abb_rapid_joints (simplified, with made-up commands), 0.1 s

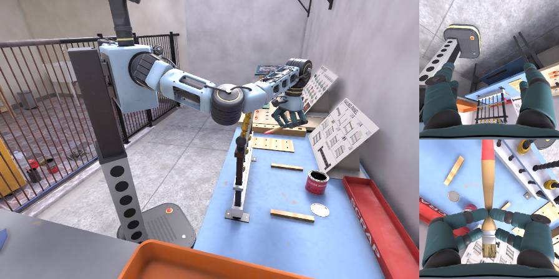R joints 53 60 -36 77 68 -107 -80, 494 -458 275, -5 0 -100, 7 100 0, 1, tips 19 -9 108, 19 8 108, -19 17 107, -19 -18 108. L joints 55 107 -61 107 -60 81 1, 340 438 304, 1 -38 -93, 100 3 0, 112, tips 18 66 131, 19 -66 131, -19 -66 131, -19 66 131. Torso joints 755. Base. Camera -121 -921 618, 44 76 -47, 86 -52 -3
T_ROB_R: MoveAbsJ [52.5,59.8,-36.2,77.4,67.9,-107.4,-79.9], v10, fine, tool0;
T_ROB_R: g_MoveTo 0.9;
T_ROB_R: Set_thumb [18.5,-8.9,108.2];
T_ROB_R: Set_index [18.6,8.2,107.8];
T_ROB_R: Set_middle [-18.6,16.6,107.1];
T_ROB_R: Set_ring [-18.6,-17.8,108.2];
T_ROB_L: MoveAbsJ [54.6,106.7,-61.1,107.0,-59.8,81.2,0.8], v10, fine, tool0;
T_ROB_L: g_MoveTo 111.7;
T_ROB_L: Set_thumb [18.4,66.1,131.4];
T_ROB_L: Set_index [18.6,-66.3,131.1];
T_ROB_L: Set_middle [-18.6,-66.0,131.0];
T_ROB_L: Set_ring [-18.6,66.2,130.9];
Set_torso [755.2];
Set_base [0.0,0.0,0.0];

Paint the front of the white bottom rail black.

T_ROB_R: MoveAbsJ [52.5,59.8,-36.3,77.5,67.9,-107.4,-79.9], v10, fine, tool0;
T_ROB_R: g_MoveTo 0.0;
T_ROB_R: Set_thumb [18.5,1.1,99.3];
T_ROB_R: Set_index [18.6,-6.0,93.6];
T_ROB_R: Set_middle [-18.6,-0.9,93.2];
T_ROB_R: Set_ring [-18.6,0.2,94.2];
T_ROB_L: MoveAbsJ [54.6,106.6,-61.1,107.0,-59.8,81.2,0.8], v10, fine, tool0;
T_ROB_L: Set_index [18.6,-66.0,130.8];
T_ROB_L: Set_middle [-18.6,-65.9,131.1];
T_ROB_L: Set_ring [-18.6,66.1,131.0];
Set_base [0.1,-0.1,0.0];
